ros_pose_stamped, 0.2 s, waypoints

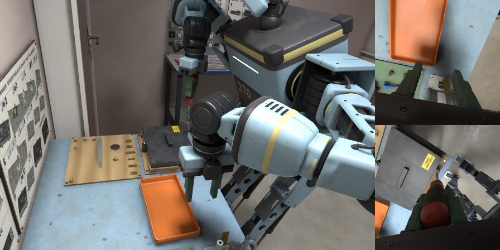R 298 -80 1042, 1 4 -100, -74 -67 -3, 29. L 392 321 959, 0 0 -100, -100 2 0, 50. Base. Camera 599 758 1399, -30 -82 -48, -95 29 9
right_pose: {position: {x: 0.2983, y: -0.0801, z: 1.0422}, orientation: {x: -0.915, y: 0.404, z: 0.005, w: 0.017}}
right_gripper: {position: 0.0290}
left_pose: {position: {x: 0.3918, y: 0.3205, z: 0.9593}, orientation: {x: 0.702, y: -0.712, z: 0.000, w: 0.001}}
left_gripper: {position: 0.0503}
base: {forward: 0.0000, left: 0.0000, turn_left: 0.000}

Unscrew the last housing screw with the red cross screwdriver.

right_pose: {position: {x: 0.2981, y: -0.0816, z: 1.0392}, orientation: {x: -0.969, y: 0.247, z: 0.005, w: 0.016}}
right_gripper: {position: 0.0001}
left_pose: {position: {x: 0.3921, y: 0.3205, z: 0.9595}, orientation: {x: 0.702, y: -0.712, z: 0.000, w: 0.001}}
base: {forward: 0.0000, left: -0.0001, turn_left: 0.000}
